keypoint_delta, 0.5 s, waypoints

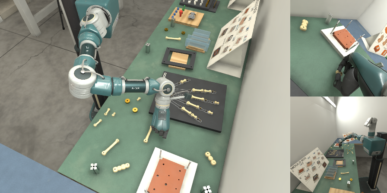R 76 854 437, 0 100 1, -10 1 -99, 0, tips 18 35 106, 19 55 108, 6 44 67, -10 41 59, -22 41 54. Base. Camera 877, -1 80 60, 100 1 0

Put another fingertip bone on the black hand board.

R627482547515499485502499499t501503499i500498499m500500500r500500500l500500500 B500500500
